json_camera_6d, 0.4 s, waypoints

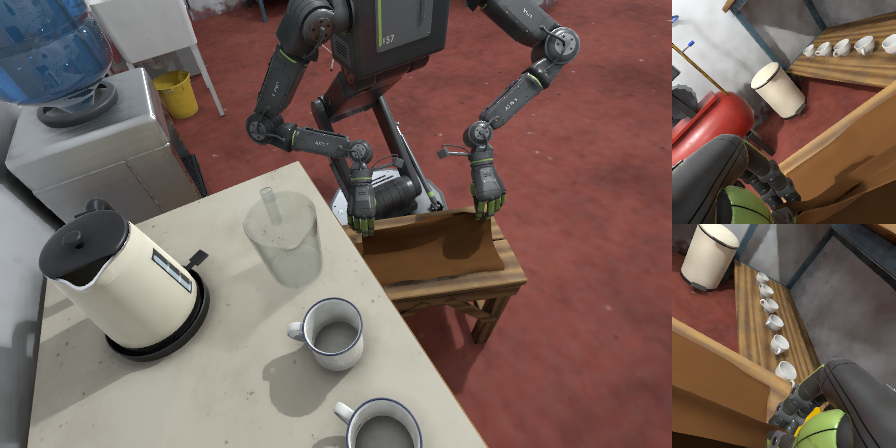R 97 17 1014, 12 76 64, -9 65 -75, 0, tips 17 41 124, 21 55 126, 5 55 125, -12 48 121, -27 50 110. L 411 -28 1003, 14 76 64, -9 -63 77, 0, tips 13 -43 122, 22 -54 126, 4 -55 125, -12 -48 122, -28 -51 109. Camera 1375, -12 -64 -76
{"right": {"position": [0.097, 0.017, 1.014], "rotation": [0.989, -0.030, -0.144, -0.090, 0.654, -0.751], "gripper": 0.000, "thumb": [0.017, 0.041, 0.124], "index": [0.021, 0.055, 0.126], "middle": [0.005, 0.055, 0.125], "ring": [-0.012, 0.048, 0.121], "little": [-0.027, 0.050, 0.110]}, "left": {"position": [0.411, -0.028, 1.003], "rotation": [-0.986, 0.166, 0.023, -0.088, -0.632, 0.770], "gripper": 0.000, "thumb": [0.013, -0.043, 0.122], "index": [0.022, -0.054, 0.126], "middle": [0.004, -0.055, 0.125], "ring": [-0.012, -0.048, 0.122], "little": [-0.028, -0.051, 0.109]}}

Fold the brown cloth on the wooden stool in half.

{"right": {"position": [0.095, 0.031, 0.939], "rotation": [0.991, -0.048, -0.128, -0.077, 0.582, -0.809], "gripper": 0.000, "thumb": [0.021, 0.076, 0.103], "index": [0.019, 0.033, 0.115], "middle": [0.005, 0.044, 0.120], "ring": [-0.012, 0.048, 0.121], "little": [-0.027, 0.050, 0.110]}, "left": {"position": [0.407, -0.017, 0.927], "rotation": [-0.986, 0.168, 0.026, -0.089, -0.642, 0.762], "gripper": 0.000, "thumb": [0.020, -0.075, 0.104], "index": [0.019, -0.032, 0.115], "middle": [0.005, -0.045, 0.120], "ring": [-0.012, -0.048, 0.122], "little": [-0.028, -0.051, 0.109]}}
